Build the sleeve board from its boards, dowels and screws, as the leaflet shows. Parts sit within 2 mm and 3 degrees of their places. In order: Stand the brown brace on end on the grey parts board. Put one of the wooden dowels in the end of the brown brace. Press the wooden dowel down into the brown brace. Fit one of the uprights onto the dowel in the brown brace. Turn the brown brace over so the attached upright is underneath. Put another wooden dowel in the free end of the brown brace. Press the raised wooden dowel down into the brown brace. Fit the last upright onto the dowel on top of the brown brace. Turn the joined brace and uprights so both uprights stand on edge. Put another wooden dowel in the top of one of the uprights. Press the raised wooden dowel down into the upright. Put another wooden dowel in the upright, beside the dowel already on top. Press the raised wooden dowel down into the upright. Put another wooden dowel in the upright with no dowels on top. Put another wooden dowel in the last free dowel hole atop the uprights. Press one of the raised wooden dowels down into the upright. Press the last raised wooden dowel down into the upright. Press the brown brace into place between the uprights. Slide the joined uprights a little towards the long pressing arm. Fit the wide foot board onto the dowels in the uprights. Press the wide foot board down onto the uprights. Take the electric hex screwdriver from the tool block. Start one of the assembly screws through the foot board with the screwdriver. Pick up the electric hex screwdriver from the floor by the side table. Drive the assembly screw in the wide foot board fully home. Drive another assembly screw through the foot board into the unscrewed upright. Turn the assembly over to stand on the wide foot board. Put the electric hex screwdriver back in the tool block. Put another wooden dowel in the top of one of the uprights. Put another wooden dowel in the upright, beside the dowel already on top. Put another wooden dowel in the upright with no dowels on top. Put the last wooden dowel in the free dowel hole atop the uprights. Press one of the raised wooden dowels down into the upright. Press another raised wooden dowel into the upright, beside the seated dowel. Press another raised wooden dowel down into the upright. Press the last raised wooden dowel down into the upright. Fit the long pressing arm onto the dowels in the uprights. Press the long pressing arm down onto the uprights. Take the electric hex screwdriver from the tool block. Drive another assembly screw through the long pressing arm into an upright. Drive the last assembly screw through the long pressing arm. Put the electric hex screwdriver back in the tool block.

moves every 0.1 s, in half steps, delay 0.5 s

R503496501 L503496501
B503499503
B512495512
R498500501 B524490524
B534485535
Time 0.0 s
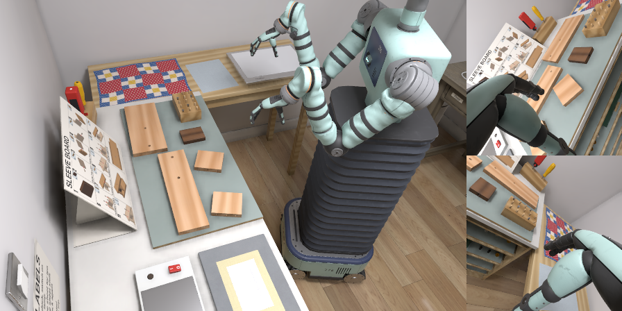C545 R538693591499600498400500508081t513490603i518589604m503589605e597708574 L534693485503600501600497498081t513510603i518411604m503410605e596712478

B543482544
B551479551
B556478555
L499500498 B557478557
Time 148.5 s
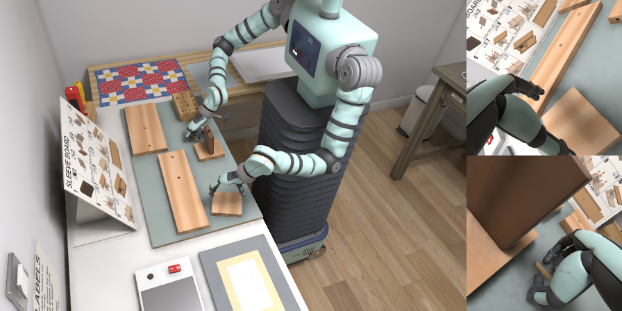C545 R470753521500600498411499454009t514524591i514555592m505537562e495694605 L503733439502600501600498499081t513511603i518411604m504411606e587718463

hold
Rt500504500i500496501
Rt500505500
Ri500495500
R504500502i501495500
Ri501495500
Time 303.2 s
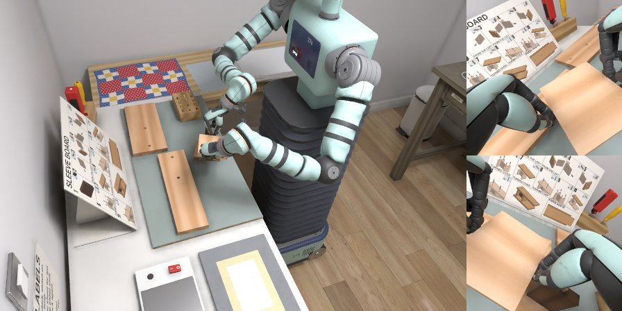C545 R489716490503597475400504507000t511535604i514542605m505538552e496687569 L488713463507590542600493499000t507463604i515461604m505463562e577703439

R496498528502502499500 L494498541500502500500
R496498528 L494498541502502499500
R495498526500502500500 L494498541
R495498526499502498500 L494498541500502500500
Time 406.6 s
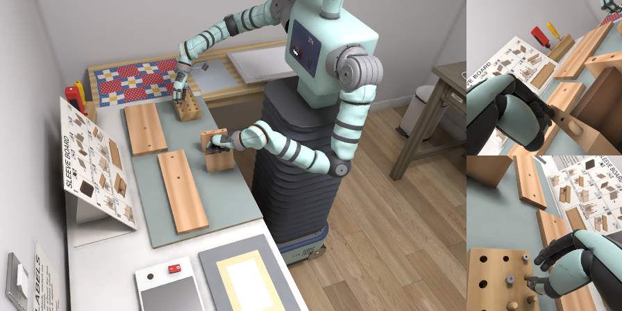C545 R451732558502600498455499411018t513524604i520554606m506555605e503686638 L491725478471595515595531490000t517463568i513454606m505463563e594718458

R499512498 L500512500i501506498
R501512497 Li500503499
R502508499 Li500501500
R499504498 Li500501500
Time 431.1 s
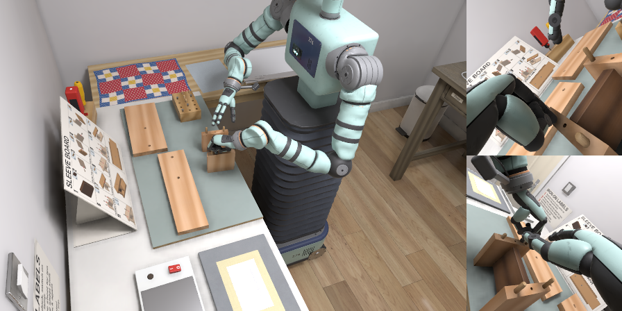C545 R497717510493594465449467421032t558572574i522613589m504620595e507704613 L491725479471595515595530490000t517463568i516467601m505463563e594718459

Rt476465505i496437510m502427466
Rt473466496i499460501m503458458
Rt480476495i501482498
Rt489488495i500494499 Li499500499
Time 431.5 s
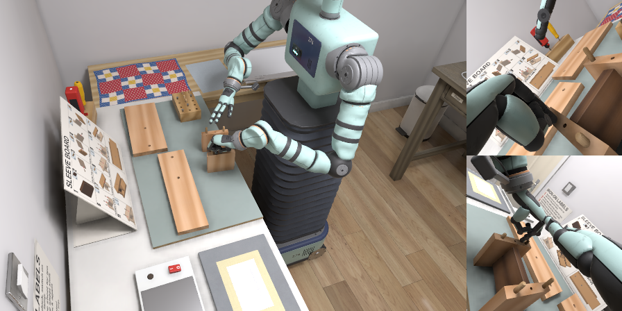C545 R496717510493594465449467421015t551581568i518605595m503610600e507704613 L491725479471595515595530490000t517463567i516467601m505463563e594718459

Rt496496498m500499497 Li499499500
R502500499t499499499i500498499 Li499498500
R502506499t499499499i501496499
R502512499t499499499
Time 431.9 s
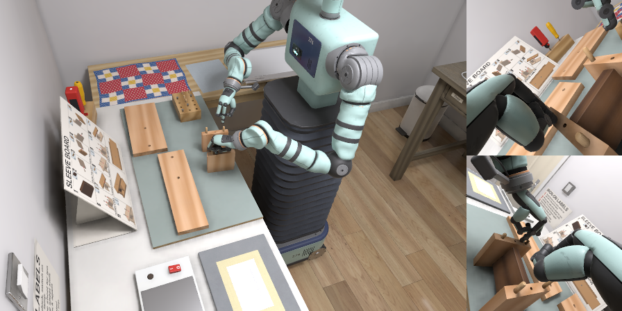C545 R496717510493594465449467421000t524543571i514546606m505537565e507704613 L491725479471595515595530490000t517463568i516467602m505463563e594718459

R500514500t499499499i500499500
R501514502t499499500i500499500
Rt499499500
R500502500
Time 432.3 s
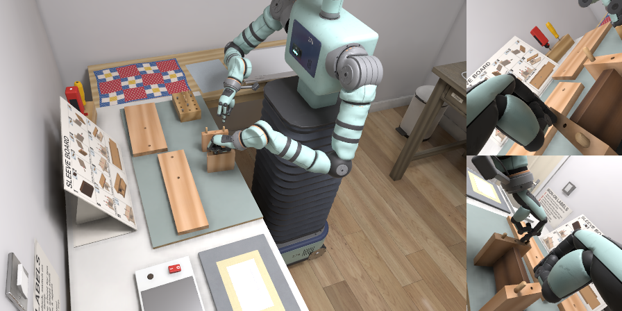C545 R497717510493594465449467421000t520539568i514542605m505536563e508704613 L491725479471595515595530490000t517463568i516466601m505463563e594718459

Li499500501
Li499500500
R501500497 Li500501500
R501504497 Li500501499
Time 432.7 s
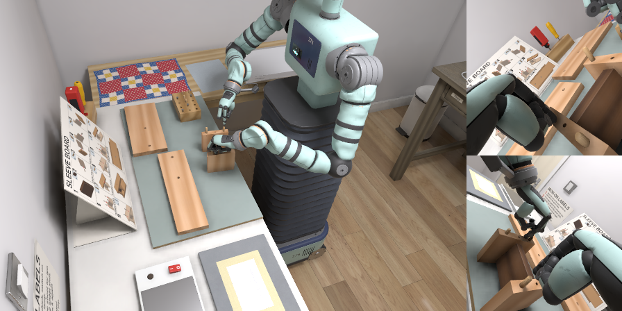C545 R497720510493594465449467421000t518537568i515540605m505536563e509705614 L491725479471595515595530490000t517463568i516466601m505463563e594718459

R500510500 Li500502499
R500510500
R499510498
R501512497 Li500502499
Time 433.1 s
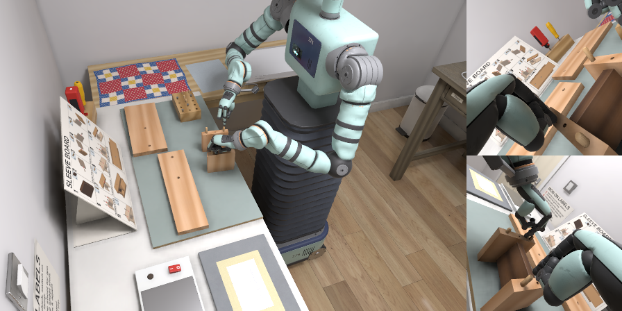C545 R497721510493594465449467421000t518537568i515540605m505536563e509705614 L491725479471595515595530490000t517463568i516466601m505463563e594718459

R502516499
R500520500
R499522498 Li501503499
R499522498
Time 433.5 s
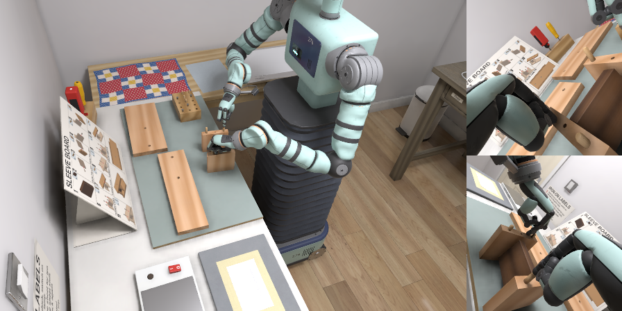C545 R497723510493593465449467421000t518537568i515540605m505536563e510706615 L491725479471595515595530490000t517463568i516467601m505463563e594718459

R499524498 Li501504498
R499526498 Li500505498
Li500503499
R496524498i500498499 Li500502499
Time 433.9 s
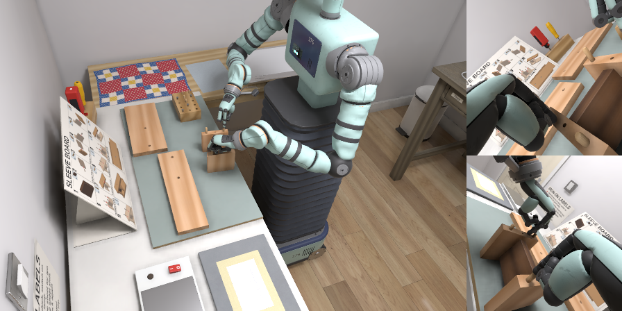C545 R497724510492593464449466421000t518537568i514541605m505536563e511706615 L491725479471595515595530490000t517463568i516466601m505463563e594718459

R497526495 Li501504497
R495528496 Li501504498
Ri500499500 Li501503498
R496526498i500500501 Li500501499
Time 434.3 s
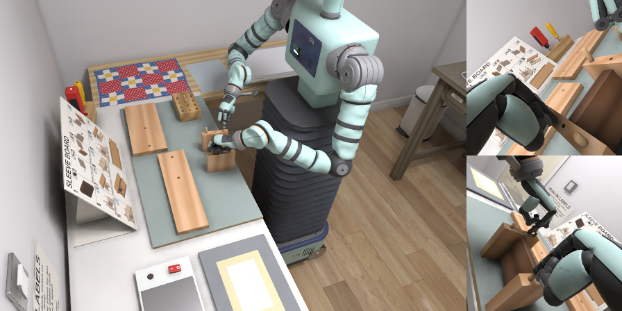C545 R497724511492593464449465421000t518537568i514542605m505536563e511706615 L491725479471595515595530490000t517463567i516468601m505463563e594718459

R498528497i501496499 Li501502499
Li500501500
R495528496i501495498
Li498500500
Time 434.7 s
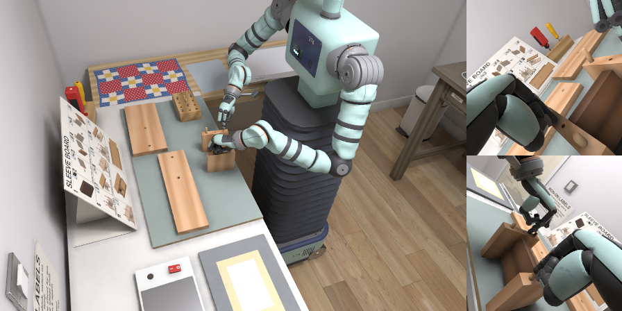C545 R497725510492593464449465421000t518537568i514542605m505536563e511706616 L491725479471595515595530490000t517463568i516468601m505463563e594718459

R496510500i500498499 Li499501499
Li499500499
Ri500499500 Li498498500
Ri500499500 Li497496501
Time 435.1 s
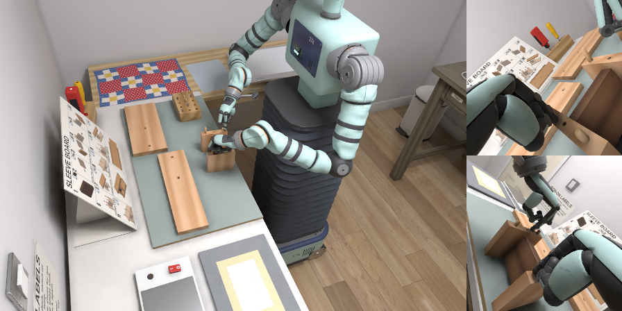C545 R497728510493593465449466421000t518537568i515538604m505536563e512707615 L492725479471595515595530490000t517463567i516468602m505463563e595718459

hold
R496498498500500500500i499500500
R496496498502500499500 Li497498501
R496488500i499501500
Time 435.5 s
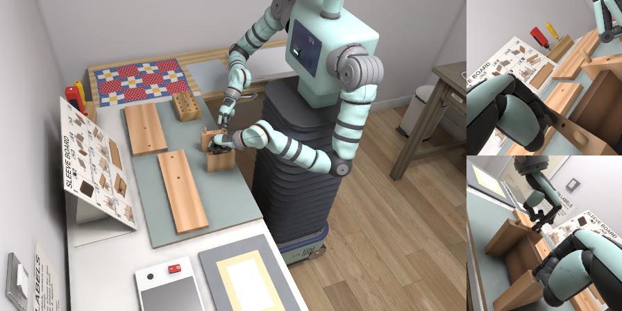C545 R497728510493593465449466421000t518537568i515537604m505536563e512707615 L491725479471595515595530490000t517463568i516467601m505463563e594718459

R496470500 Li498498501
R495458499 Li498498501
R483460494i499504501
R468470489
R456482489
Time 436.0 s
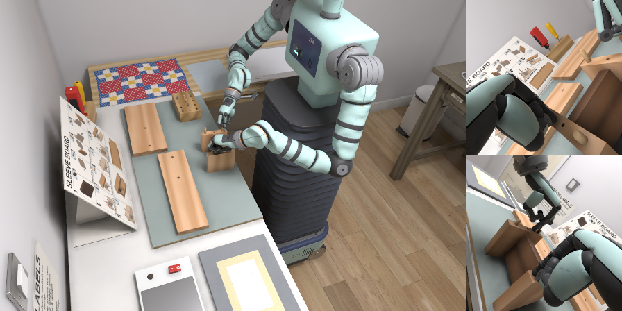C545 R497727510493593465449467421000t518537568i515538604m505536563e512707615 L491725479471595515595530490000t517463568i516467601m505463563e595718459

R451492487i500501501 Li498498501
R451498487
R456500489 Li498498501
R471502494i500501500
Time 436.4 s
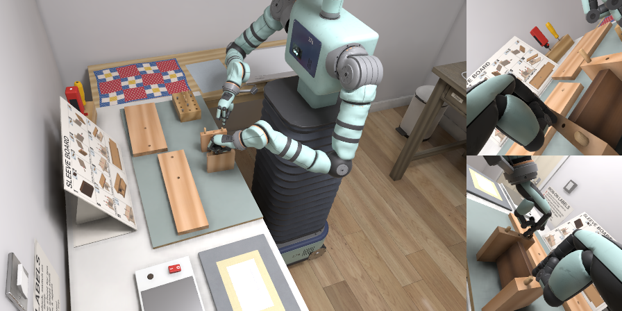C545 R494720510493593465449467421000t518537568i515538604m505536563e507703613 L491725479471595515595530490000t517463568i516467601m505463563e594718459

R486504496
hold
R501500497
hold
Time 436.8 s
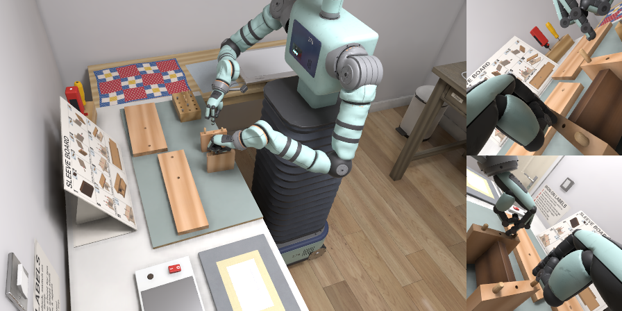C545 R483718507493594465449467421000t518537568i515539604m505536563e501699612 L491725479471595515595530490000t517463568i516468601m505463563e594718459

hold
R497500495
R495502491
R496502493
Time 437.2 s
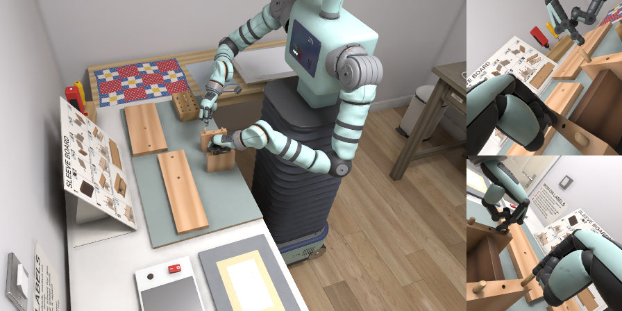C545 R481719507493593465449467421000t518537568i515540604m505536563e501699612 L491725479471595515595530490000t517463568i516468601m505463563e594718459

R497502495
R498504497
R499504498
R499506498
R499508498
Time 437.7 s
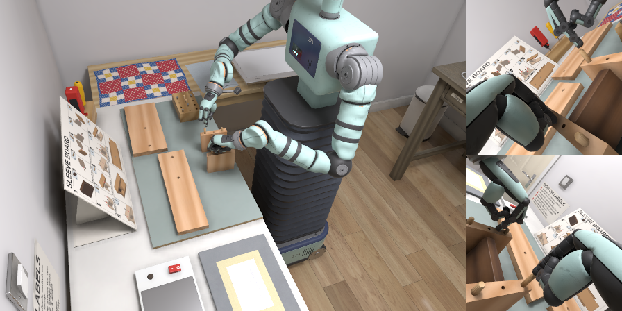C545 R480720506493593465449467421000t518537568i515540604m505536563e501699611 L491725479471595515595530490000t517463568i516468600m505463563e594718459

R499510498i499503501
R496512498
R496514498
R495516496
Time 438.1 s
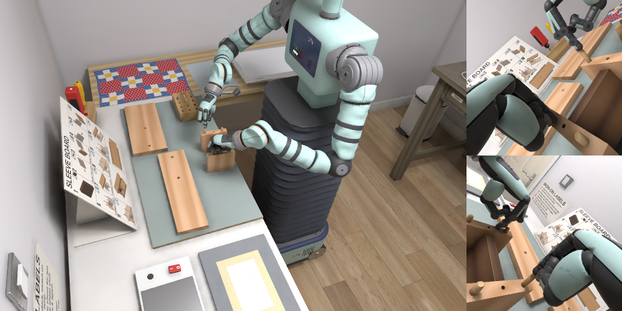C545 R479721506493593465449467421000t518537568i515540604m505536563e501699611 L491725479471595515595530490000t517463568i516468601m505463563e594718459

R495518496 Li499499500
R496520498
R496522498
R496524498 Li499500500
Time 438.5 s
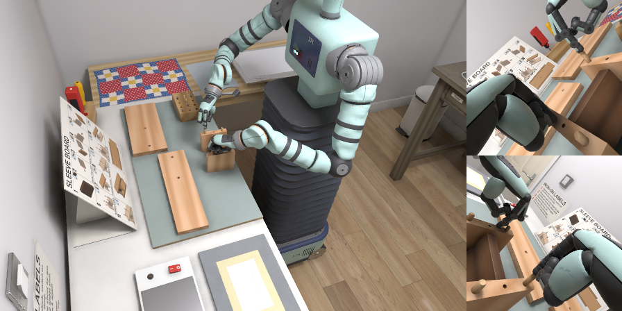C545 R479722505493593465449466421000t518537568i515540604m505536563e501699611 L491725479471595515595530490000t517463568i516467601m505463563e594718459

R496526498
R496528498
Li499501500
hold
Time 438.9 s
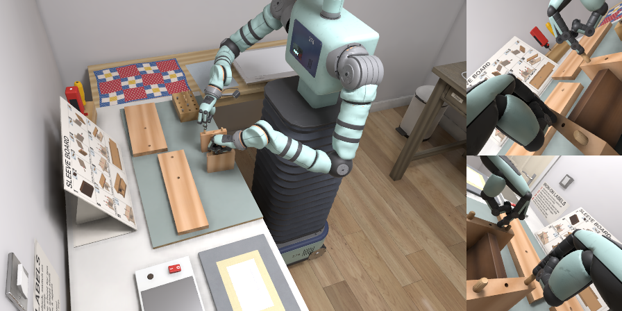C545 R479723505493593464449466421000t518537568i515539604m505536563e502700611 L491725479471595515595530490000t517463568i516466601m505463563e595718459

Li500502499
Li500503499
Ri500502500
R495528496i500501500 Li501503498
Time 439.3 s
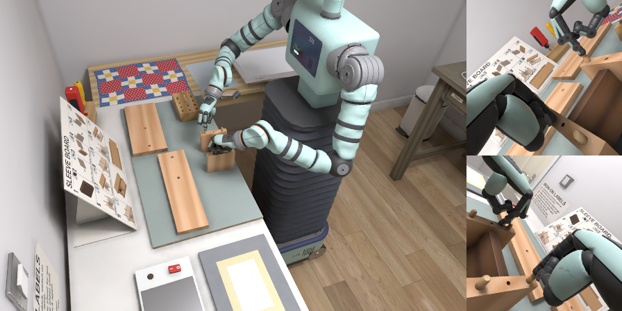C545 R480724506492593464449465421000t518537568i515540604m505536563e502700611 L492725479471595515595530490000t517463568i516466601m505463563e595718459

R494532494
R495532496i500497499
R495534496i500501501 Li500503499
R496536498i500497499
R497536499i500499500 Li501505498
R495540499i500498500 Li501504498
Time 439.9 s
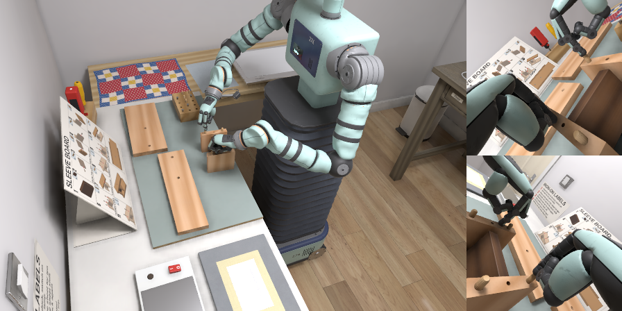C545 R479724505492593464449465421000t518537568i515538603m505536563e503701611 L492725479471595515595530490000t517463568i517467601m505463563e594718459

R494542497i500497499 Li500502499
Ri501496498
Ri501495497
Li500501499
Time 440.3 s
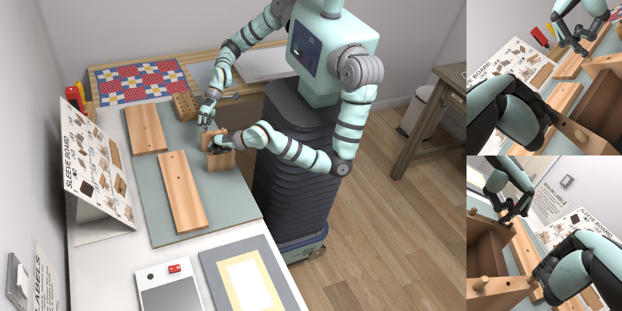C545 R479725505492593464449465421000t518537568i515537603m505536563e503701611 L492725479471595515595530490000t517463568i516468601m505463563e594718459

hold
hold
R496530500 Li499501500
R497522502i501495498
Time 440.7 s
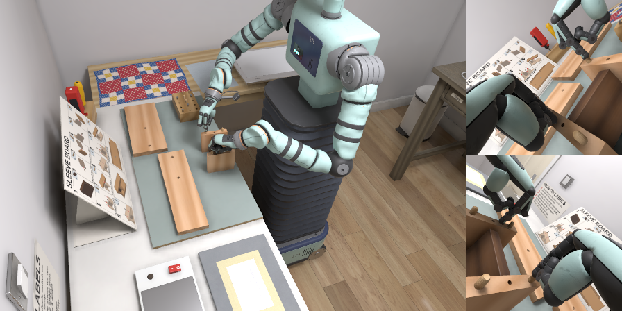C545 R479725505492593463449465421000t518537568i515536602m505536563e503701610 L492725479471595515595531490000t517463567i516467601m505463563e594718459

R498504501
R504486502i501493497 Li500501499
R519476505i502492496 Li499499500
R537476508i499503502 Li499499500
R547484512i499507504e513508511 Li498497501
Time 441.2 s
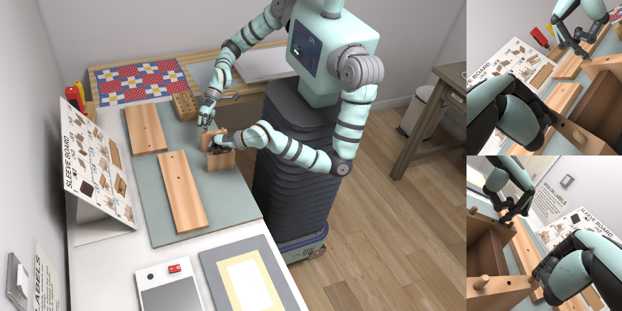C545 R479725505493593464449466421000t518537568i515536602m505536563e503701610 L492725479471595515595530490000t517463567i516468601m505463563e594718459

R550492515 Li498496502
R549498513i499503501 Li497495502
R545500509i499502501
R529506506
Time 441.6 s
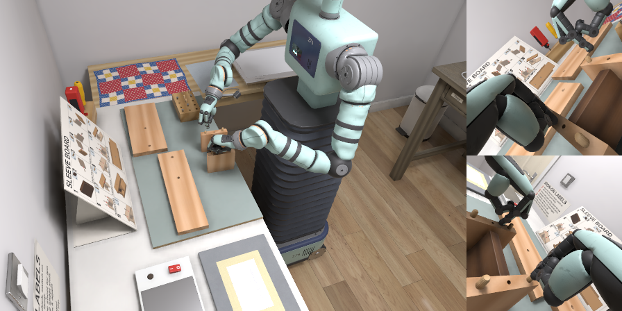C545 R482722506493593465449467421000t518537568i516530600m505536563e504701612 L491725479472595515595530490000t517463567i516470599m505463563e594718459

R515508503
R504506500i500502501
hold
Li498497502
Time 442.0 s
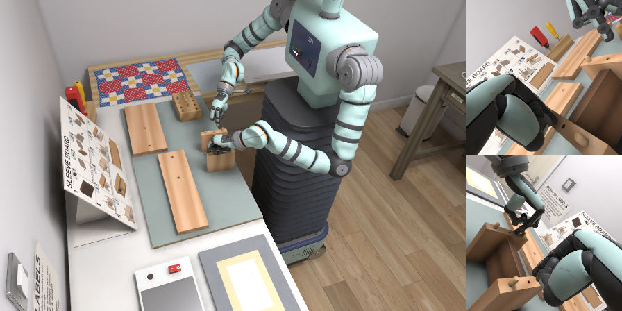C545 R494721510493593465449467421000t518537568i515538604m505536563e508705614 L491725479472595515595530490000t517463568i516468600m505463563e594718459

hold
Li498498502
R500500496
R499502494 Li498497501
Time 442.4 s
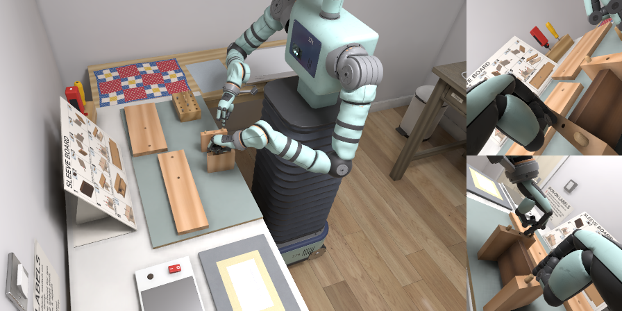C545 R496722511493593465449467421000t518537568i515540605m505536563e510706615 L491725479472595515595530490000t517463568i516468600m505463563e594718459

R497504495 Li499498500
R498504497 Li498497501
R499504498 Li497496502
R499506498
R499508498 Li497495502
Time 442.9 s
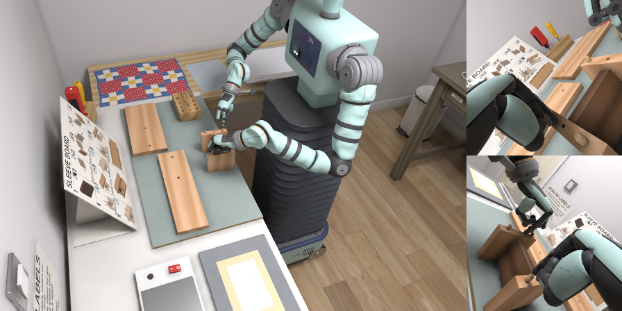C545 R496723510493593465449467421000t518537568i515540605m505536563e510706614 L491725479472595515595530490000t517463567i516469601m505463563e594718459

R499508498 Li497495502
R499510498 Li497495502
R498512497
R496516498i499501500
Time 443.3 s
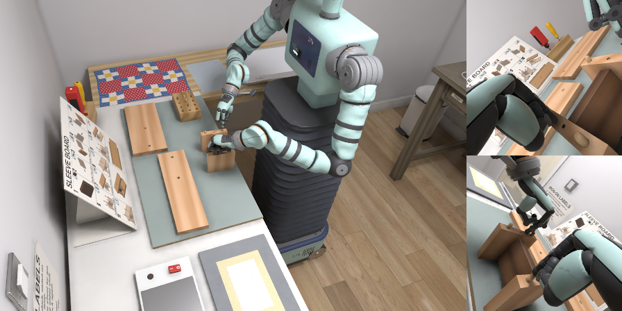C545 R495724510493593465449467421000t518537568i515540605m505536563e510706615 L491725479472595515595530490000t517463568i516469600m505463563e594718459

R496520498
R496522498
R496526498 Li498497501
R494530497
